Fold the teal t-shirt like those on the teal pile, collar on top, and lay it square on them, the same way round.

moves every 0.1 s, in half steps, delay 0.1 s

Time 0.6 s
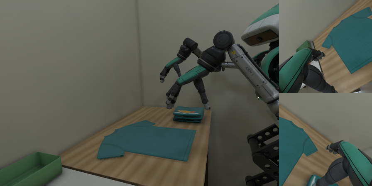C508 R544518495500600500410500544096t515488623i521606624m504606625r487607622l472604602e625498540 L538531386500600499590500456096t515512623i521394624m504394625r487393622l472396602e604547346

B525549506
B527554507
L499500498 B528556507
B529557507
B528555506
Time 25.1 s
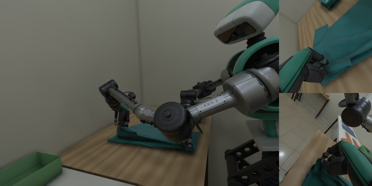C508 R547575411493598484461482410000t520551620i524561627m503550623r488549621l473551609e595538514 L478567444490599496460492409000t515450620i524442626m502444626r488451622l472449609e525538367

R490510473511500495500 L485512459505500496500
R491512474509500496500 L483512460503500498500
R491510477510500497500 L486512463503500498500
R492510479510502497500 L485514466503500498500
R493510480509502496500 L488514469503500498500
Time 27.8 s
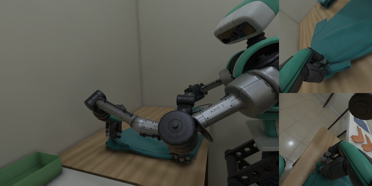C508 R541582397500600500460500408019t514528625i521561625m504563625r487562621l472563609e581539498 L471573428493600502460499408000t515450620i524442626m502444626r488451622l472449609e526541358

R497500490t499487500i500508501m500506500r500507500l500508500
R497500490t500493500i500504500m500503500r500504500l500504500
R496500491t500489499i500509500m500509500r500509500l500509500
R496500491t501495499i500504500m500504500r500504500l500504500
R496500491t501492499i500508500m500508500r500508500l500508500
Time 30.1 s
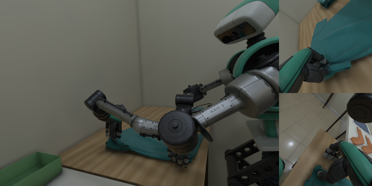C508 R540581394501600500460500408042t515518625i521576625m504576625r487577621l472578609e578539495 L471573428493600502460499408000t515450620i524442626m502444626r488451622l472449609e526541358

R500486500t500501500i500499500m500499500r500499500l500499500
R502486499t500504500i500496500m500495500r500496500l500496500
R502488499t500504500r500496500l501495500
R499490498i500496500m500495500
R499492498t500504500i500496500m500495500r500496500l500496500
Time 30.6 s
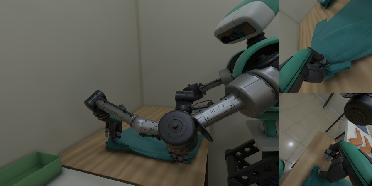C508 R540577394501600500460500408031t515524624i521571625m504570625r487570621l473571609e578538495 L471573428493600502460499408000t515450620i524442626m502444626r488451622l472449609e526541358

Ri500496500r500497500l500498500
Rt500503500i500499500m500499500
Rt500511497i500495499m500497499
Rt499500500i500501500m500499500
Ri500499500m500500501
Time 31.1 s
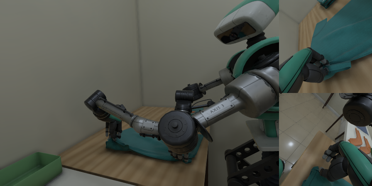C508 R540577393501600500460500408018t515532623i521566625m504566625r487567621l472570609e578538494 L471573428493600502460499408000t515450620i524442626m502444626r488451622l472449609e526541358

Rm500501501
Rm500501500
R501500502t501497500i500502500m500503499r500503500l500502500e497492502
R505498506
R507496513l500502500
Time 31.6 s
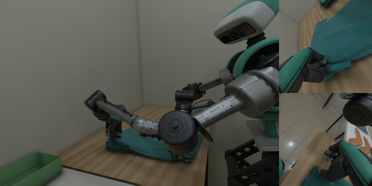C508 R540577394501600500460500408028t515525624i521569625m504569625r487569621l472571609e577537495 L471573428493600502460499408000t515450620i524442626m502444626r488451622l472449609e526541358

R509496519t500495500i500505500m500505500r500505500l500505500
R511496522t500497500i500503500m500503500r500503500l500503500
R511496522t500492500i500508500m500507500r500507500l500508500
R510500520501502502500t500497500i500502500m500502500r500502500l500502500
R510504520t500493500i500506500m500506500r500507500l500507500
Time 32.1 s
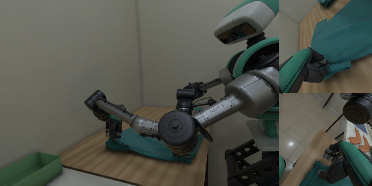C508 R542576399500600500460500408042t515519624i521576625m504575625r487576621l472578609e581536500 L471573428493600502460499408000t515450620i524442626m502444626r488451622l472449609e526541358

R510508517t500498500i500501500m500502500r500502500l500502500
R505512514t500493500i500507500m500507500r500507500l500506500
R504514509t500498500i500502500m500502500r500501500l500501500
R503514508t500495500i500505500m500504500r500504500l500504500
R504512505m500502500
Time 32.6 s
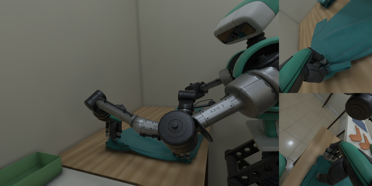C508 R544579403500600500460500409052t515513624i521581625m504581625r487581621l472583610e584538503 L471573428493600502460499408000t515450620i524442626m502444626r488451622l472449609e526541358

hold
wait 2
R500500500
hold
R501504502
R505508504498498501500
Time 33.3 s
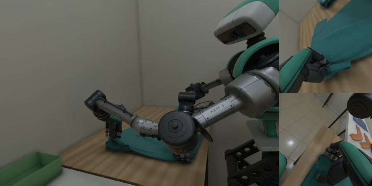C508 R544581403500600500460500409056t515511624i521583625m504582625r487583621l472585610e584538504 L471573428493600502460499408000t515450620i524442626m502444626r488451622l472449609e526541358

R505510504
R504508502
R500506500499500498500
R500506500
R500506500
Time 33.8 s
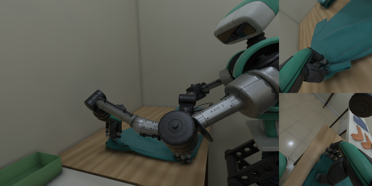C508 R545582404500600499461499408057t515510624i521583625m504582625r487583621l472585610e585539504 L471573428493600502460499408000t515450620i524442626m502444626r488451622l472449609e526541358

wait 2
R501504502 L500500500
R500504500t500497500i500503500m500504500r500503500l500503500
R499504496i500504500m500505500
R498502494t500494500i500506500m500507500r500505500l500505499
R499504496t500494500i500506500m500507501r500504500
R499504496t500494500i500506500m500507501r500505500l500504499
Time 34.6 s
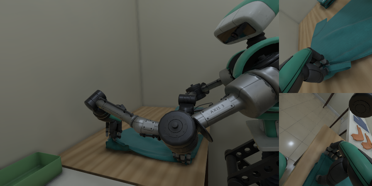C508 R544582403500600499461499408066t515507624i521588625m504588625r487587621l472589609e585539504 L471573428493600502460499408000t515450620i524442626m502444626r488451622l472449609e526541358

R498504494t500493500i500506500m500507500r500504500l500503499
R496504495t501492500i500506500m500507500r500505500l500504498
R496504495t501492500i500503500m500507500r500505500l500504498
R498504494t501491499i500504500m501508500r500506500l500505498
R499504496t500492499i500504500l500506498
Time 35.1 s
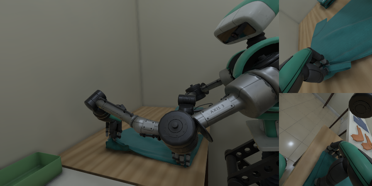C508 R544583401500600499461499408084t515497624i521595625m504597625r487594621l473593608e584539502 L471573428493600502460499408000t515450620i524442626m502444626r488451622l472449609e526541358

R499502496t500491499i500507500m500505500r500506500l500507497
R499502496m499500500
R498504494t501493498i500505499m499501500r500506500l499506497
R498502494i500501500
R498502497t501498499l500502499
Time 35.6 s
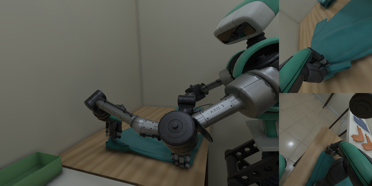C508 R543583400500600499461499408096t515486622i521604625m504602625r487603622l472601604e583540501 L471573428493600502460499408000t515450620i524442626m502444626r488451622l472449609e526541358

R499504498t500501500
Rt500503500m500501500
Rt500504501i500499500m500502500
Rt500506501
Rt500507502
Rt500507502
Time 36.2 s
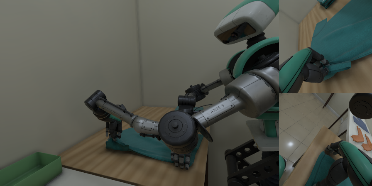C508 R543583400500600499460499408096t516489622i521602625m504603625r487604622l472602603e583540501 L471573428493600502460499408000t515450620i524442626m502444626r488451622l472449609e526541358

Rm501502500
Rt500505501
hold
R500500500t500505501m500498500r501497500l500498501
R499496498498500501500t499505502i500499501r501498500l500499501
R500492497497500502500t499505502i500498500m500499500r500499500l500501500
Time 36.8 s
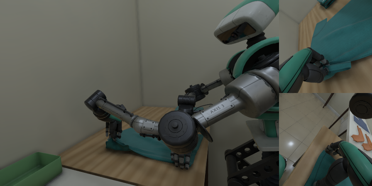C508 R543583399500600499460499408094t515494624i521603625m504603625r488602622l472601604e583540501 L471573428493600502460499408000t515450620i524442626m502444626r488451622l472449609e526541358

R499488496497500502500t500503501i500495500m500495500r500497500l500498501
R498486494t500507501i500497501m500498500r500494500l500496502
R496486488t500501499i500498500m500497500r500497500l500499500
R493488483t500505499i500494500m500494500r500494500l500497502
R493492480t500508499i500490499m500488500r500490500l500494503
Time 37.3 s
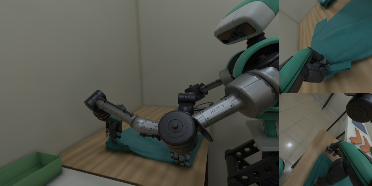C508 R542579397499600498460497408082t515499625i521596626m504598625r488597622l472599605e581539499 L471573428493600502460499408000t515450620i524442626m502444626r488451622l472449609e526541358

R492496479t500511500i500490500m500488500r500488500l500492504
R493500480t500512500i500489500m500488500r500488500
R494502482t500512500i500488500m500488500r500488500l501491502
R497504485t500511500i500489500m500488500r500488500l500488501
R497504490t500509500i500488500m500488500r500488500l500490500
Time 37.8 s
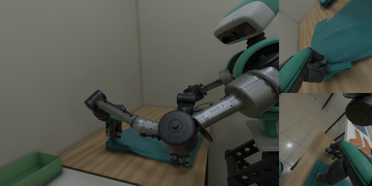C508 R540580392499600498461497408046t515517624i521578626m504579625r488578622l473584611e578539494 L471573428493600502460499408000t515450620i524442626m502444626r488451622l472449609e526541358

R498504494t500509500i500488500m500488500r500488500
R500506497t500509500i500489500m500489500r500495500l500494499
R502506499t500508500i500494500m499495500r500495500l500490500
R500506500t500503500i500496500m499497500r500497500l500489500
Rt500502499i500497499l500496500
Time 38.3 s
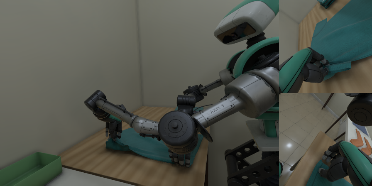C508 R540581391499600497460497408022t515528624i521565626m504566625r488566622l472570610e579540493 L471573428493600502460499408000t515450620i524442626m502444626r488451622l472449609e526541358

Rt501507498i500494498m500496499r500492500l500494500
Rt500501500i500501500m500499500r500499500l500499500
Rt500503500i500499500r500495500l500493500
Rt500505499i500497500m500499500r500497500
R500502500498500501500t500498500i500501500m500501500r500502500l500501500
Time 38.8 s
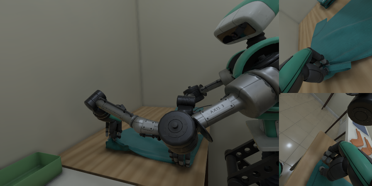C508 R540581391499600497460497408015t515532624i521561625m504564625r488560622l472563610e579540493 L471573428493600502460499408000t515450620i524442626m502444626r488451622l472449609e526541358

R500500500500500500500t500497501
Rr500505500
hold
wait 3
R502502499
R500506497498500501500
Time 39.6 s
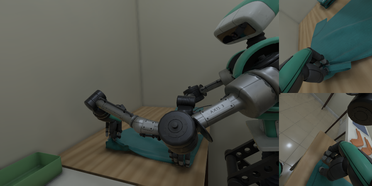C508 R540582391499600497460497408019t515529625i521564625m504564625r488565622l472566610e579540493 L471573428493600502460499408000t515450620i524442626m502444626r488451622l472449609e526541358

R499508498
R500508500
hold
hold
R500506500
Rt500502500m500499500r500498500l500498500
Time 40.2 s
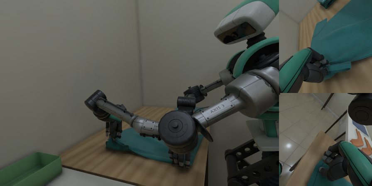C508 R540582391498600497460497408019t515529624i521564625m504564625r488565622l472566610e579541493 L471573428493600502460499408000t515450620i524442626m502444626r488451622l472449609e526541358

R500504500t500503499r500495500l500496500
Rt501508498i500498499r500495500l500495500
Rt500503500i500498500m500497500r500498500l500498500
Rt501506499i500497500m500498500r500498500l500498500
R500504500t502518494i499491498m501495498
Rt504531485i499484494m501491496r500497500l500498500
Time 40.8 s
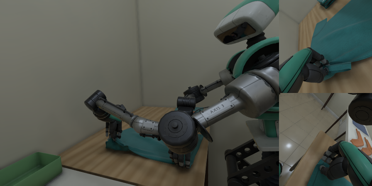C508 R540582391498600497461496408011t515535623i521561625m504562625r488560622l472562610e579541493 L471573428493600502460499408000t515450620i524442626m502444626r488451622l472449609e526541358

Rt503524489i499487495l501498500
R500502500t502514494i500491497m500495499r500498500l501498500
Rt501510496i500492497m500496499r500498500
R500504500t501507497i500494498m500497499l500498500
Rt500503499i500495499m500497500r500498500
Rt500500501i500497500m500498500
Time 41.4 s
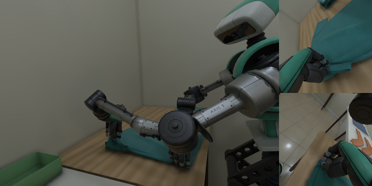C508 R540583391498600496460496408000t516544621i521558625m504558625r488555622l473558610e579541493 L471573428493600502460499408000t515450620i524442626m502444626r488451622l472449609e526541358

R500506500t499497501i500499500m500499500
Rt499498501r500499500l500499500
R501506502t499500501i500498500m500498500l500498500
R501504502t500503500i500496499
Rt501511496i500491497m500495498
R500506500t502520490i499486494m500492496r500499500
Rt503528484i499482492m501490495
Ri499481492r500499500
Rt503528484
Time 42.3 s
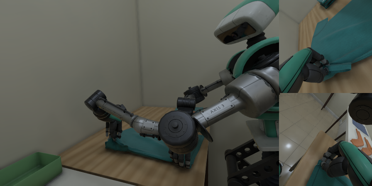C508 R540583391498600496460496408000t517545621i523558625m505558625r488554622l472556610e579541493 L471573428493600502460499408000t515450620i524442626m502444626r488451622l472449609e526541358

Rt503528484m500489495r500499500l500499500
R503504500m500488495
hold
Ri494482492r500499500l500499500
Rt502525485m500491496
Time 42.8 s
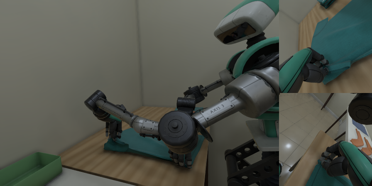C508 R540583391498600496460496408000t517548620i525557625m504555624r488553622l472555610e579541493 L471573428493600502460499408000t515450620i524442626m502444626r488451622l472449609e526541358

Ri494481492r500499500
hold
Rt504525485i498480491r500499500l500499500
Rt506526485i502478491m502490496
hold
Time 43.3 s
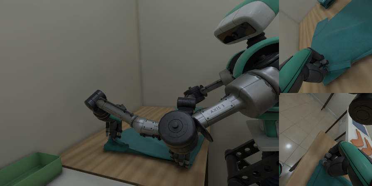C508 R540583391498600496461496408000t514549620i518558626m503556625r488552622l472553610e579541493 L471573428493600502460499408000t515450620i524442626m502444626r488451622l472449609e526541358

hold
Ri502478490m502489495r500499500l500499500
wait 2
R500502503502502499500 L500498500
R500498503 L501494502
R502494503500502500500 L502492503
R504490502 L502492503
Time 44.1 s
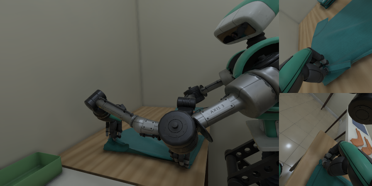C508 R540582391499600497460496409000t514548621i518558626m504556625r488551622l472552610e579541494 L471573428493600502460499408000t515450620i524442626m502444626r488451622l472449609e526541358

R502488503500502500500 L504490505500502500500
R504488505500502500500 L504490505
R505488506500502500500 L505490506
R503486508500502500500 L506490508502502499500
R504486509498502501500 L505488511
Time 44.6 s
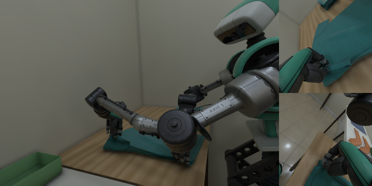C508 R541580392498600496458496409000t514548621i518558626m504556625r488551622l472552610e580540495 L472570430493600502459499409000t515450620i524442626m502444626r488451622l472449609e526540359

R507486510498502501500 L507486513
R509488513496502501500 L511486515498500501500
R510488517494502502500 L513486518496502501500
R511488519494502502500 L515486521496502501500
R512490521494502502500 L515486524497502502500
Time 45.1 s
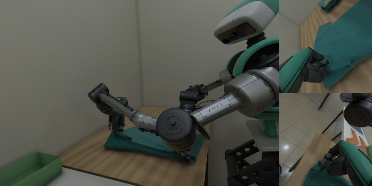C508 R543576396497600493456492410000t514548621i518558626m504556625r488551622l472552610e583540501 L475567434493600501458498409000t515450620i524442626m502444626r488451622l472449609e525539361

R514492522492502503500 L518490524497502502500
R514494522494500505500 L520492528497502502500
R512498521494500505500 L520498530496500501500
R510502520492502503500 L520502530496500501500
R511504519491502504500 L520508530497502502500
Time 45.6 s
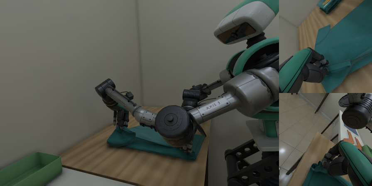C508 R546575401493599486456485412000t514548621i518558626m504556625r488551622l472552610e591542508 L479565441492600498457494410000t515450620i524442626m502444626r488451622l472449609e525539365

R510504517491502504500 L520512530497502502500
R509506516492502503500 L520516530497502502500
R511506515492500503500 L518518529497502502500
R508508514492500503500 L516518525497502502500
R508510514492502503500 L515518524
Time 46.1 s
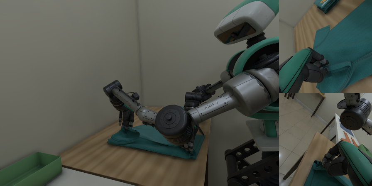C508 R548576406489597479455476414000t514548621i518558626m504556625r488551622l472552610e599543514 L484569449489599495455490411000t515450620i524442626m502444626r488451622l472449609e527540370

R508510511494502505500 L512520521498500501500
R507508510495502504500 L511520519498500501500
R506508508494500502500 L510518517497502502500
R504508509495500504500 L511518515
R504508509497502502500 L509516513
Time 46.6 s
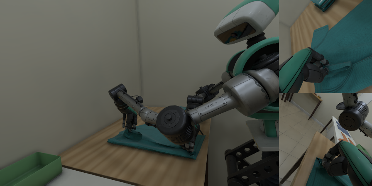C508 R550578408486595473455470416000t514548621i518558626m504556625r488551622l472552610e606545517 L487574454488599492454487412000t515450620i524442626m502444626r488451622l472449609e528541374

R505508506496502501500 L508514511498500501500
R504506505497500502500 L505512511
R504504505497500502500 L504510509
L504506505
R500502500
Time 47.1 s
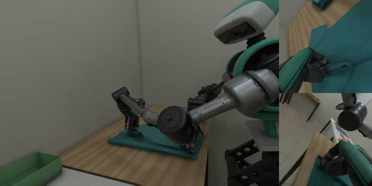C508 R551580410484594471455467417000t514548621i518558626m504556625r488551622l472552610e609545518 L489578457487599491454486412000t515450620i524442626m502444626r488451622l472449609e529542375

hold
hold
hold
R505498504 L502502503498502501500
R507498507498500501500 L505504506
R507498510 L506504508
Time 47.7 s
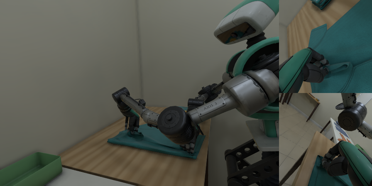C508 R551580410484594471455466417000t514548621i518558626m504556625r488551622l472552610e610545519 L489579457487599491454486412000t515450620i524442626m502444626r488451622l472449609e529542376

R507498510 L505502506t505475485
R506498508t504518491i502483493m500492496r500502500l500502500 L505502506t504483491i496518492m502508496r499498500l500498500
R505498506t502501499i503492497m500498498r500505500l500505500 L504502509t502499500i497509497m502503498r500495500l500494500
R504498509t500484503i503505499m500507499r500510500l500510500 L505500511t501517504i498497499m501494500r500491500l500487500
R505498511t500487504i502500500m500503500r500506499l500505499 L508498514t501514504i498502499m501499500r500493500l500493500
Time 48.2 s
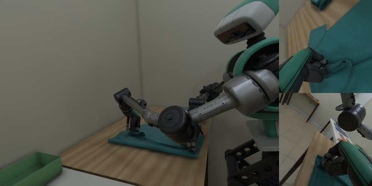C508 R553580413484594470455466418000t516547621i520558626m504555625r488554622l472555610e613543521 L491579460487599491454486413000t515451621i523441627m503444626r487448622l472445609e529542378

R507500513t499481503i501506500m500509501r500508499l499509500 L511500519t500520503i498497498m501494499r500491500l500493500
R508500514i500506501m500507501r500508500l500508500 L514500522t500514501i499493500m500493500r500491500l501493500
R510500517t500493500i500506500m500506500 L515500524t500508500r500492500
R512500521t500498500 L516500528t500502500m500496500
R514498522r500501500 L517498530l500498500
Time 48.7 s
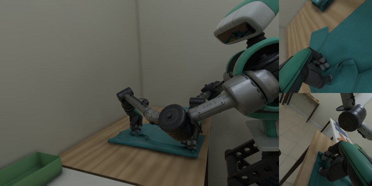C508 R555580417483594470455466418023t515527624i521565626m504566625r488566622l472567609e617541524 L494579465487599491454486413024t515473624i521435625m504435626r488435622l473433609e530541382

R515496524t500501500 L517494530
R513494525503500498500 L516492525
R512488526508500497500 L515486521500500500500
R512480526511500495500e503468515 L513478515
R513474528513500493500 L514470509
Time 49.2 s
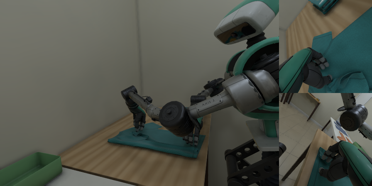C508 R558578424485595473454469416023t515528624i521566626m504566625r488566622l472568609e621534528 L498577472487599490454485413023t515472624i521434625m504434625r487434622l473432609e531540387

R511468529511500492500 L516464501
R507464530511500492500 L514460492
R504464526513498493500 L513458483
R501468522509498496500 L511464477
R499480513505500496500 L507478483
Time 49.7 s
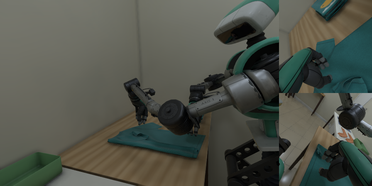C508 R561569432491598484453481414023t515528624i521566626m504566625r488566622l472568609e622526531 L502567471487599491454486412023t515472624i521434625m504434625r487434622l473432609e530539384

hold
hold
hold
hold
hold
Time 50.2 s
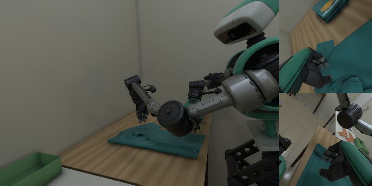C508 R561568433492599485453483413023t515528624i521566626m504566625r488566622l472568609e622526531 L502565469487599491454486413023t515472624i521434625m504434625r487434622l473432609e530539383

R498496514 L506498491
R495494531502500499500t500499500l500501500 L510496480502500499500
R494492539504500499500 L514494472502500496500e495510466
R493492542504500499500r500501500 L516494468e492504461
R491492546503500498500 L518494467500500497500e493508460
